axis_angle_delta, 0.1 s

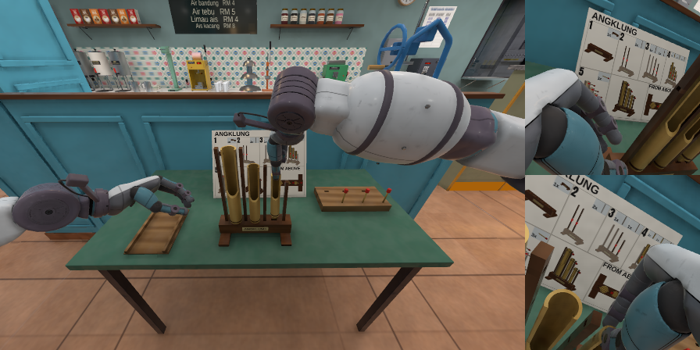R 710 -42 242, 1 2 -100, 99 -12 1, 0, tips 22 45 153, 26 65 154, 9 56 80. L 637 226 176, 1 -83 -56, -100 -1 0, 20, tips 21 -38 153, 30 -78 154, 5 -78 155. Base. Head 0 33. Camera 263 0 522, 84 0 -55, 0 -100 0

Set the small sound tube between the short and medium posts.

right position: -0.2 0.0 -0.1; rotation: -0.21 0.96 0.17 0.1; thumb: 0.1 0.4 -0.2; index: 0.0 -0.3 -0.1; middle: 0.0 0.0 -0.1
left position: 0.0 0.0 0.0; gripper: 2.0; thumb: 0.0 0.0 0.0; index: 0.0 0.0 0.0
